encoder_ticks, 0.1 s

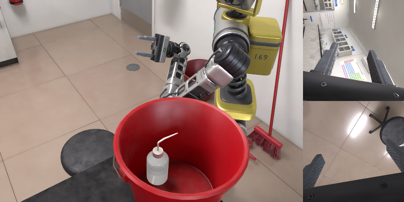R joints 149 50 -109 93 130 -115 46, 349 -265 1337, 0 0 -100, 0 100 0, 110. L joints 38 3 -79 112 -84 -115 -51, 394 54 1163, 78 53 33, -11 -40 91, 52. Torso joints 485. Camera 156 1048 1725, 14 -75 -64, -98 -19 1
3747,2617,808,3109,3524,738,2571,110,2479,2081,1148,3318,1094,741,1464,52,485

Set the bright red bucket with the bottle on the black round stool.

3747,2617,808,3111,3524,739,2572,110,2327,2108,1231,3327,962,767,1471,52,485
